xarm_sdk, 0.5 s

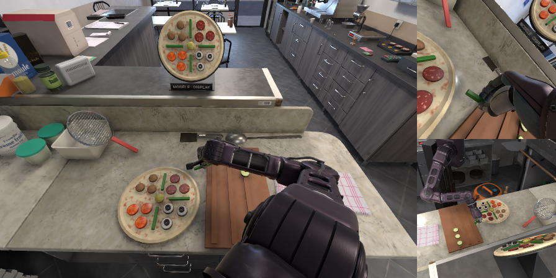R 405 -371 68, 0 0 -100, 85 -53 0, 6, tips 12 30 104, 20 47 106, 5 49 105, -9 35 47, -18 35 43. Base. Head -48 44. Camera 104 -65 630, 48 -53 -70, -75 -67 0
arm.set_servo_cartesian([405.1, -370.6, 68.0, 179.7, 0.1, 58.1])
arm.set_gripper_position(59)
arm.move_thumb(12.0, 30.1, 104.0)
arm.move_index(19.9, 47.5, 105.8)
arm.move_middle(5.0, 49.1, 104.8)
arm.move_ring(-8.5, 35.5, 47.1)
arm.move_little(-18.3, 34.9, 43.2)
base.move(0.0, 0.0, 0.0)
head.move(-48.3, 44.4)

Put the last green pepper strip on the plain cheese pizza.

arm.set_servo_cartesian([430.7, -310.4, 68.1, 180.3, -0.4, 54.2])
arm.set_gripper_position(0)
arm.move_thumb(13.4, 41.2, 100.1)
arm.move_index(18.3, 41.4, 103.1)
arm.move_middle(4.7, 44.1, 102.8)
arm.move_ring(-8.6, 35.7, 46.8)
arm.move_little(-17.8, 34.2, 43.8)
